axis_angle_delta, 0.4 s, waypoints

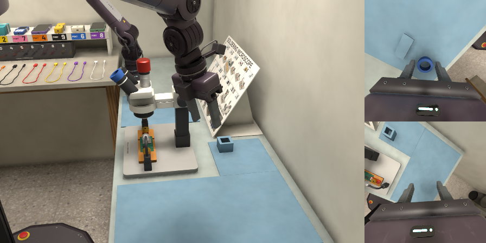R 619 -199 266, 26 0 -97, 57 -81 15, 60. L 433 479 21, 0 0 -100, -88 -48 0, 54. Base. Camera 478 -889 655, 10 86 -49, 99 -12 -1

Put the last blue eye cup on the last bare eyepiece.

right position: 0.0 -0.1 0.0; rotation: 0.42 -0.55 0.72 0.9
left position: 0.0 0.0 -0.6; rotation: -0.86 0.48 -0.15 0.2; gripper: 5.0
base: 0.0 0.0 0.0
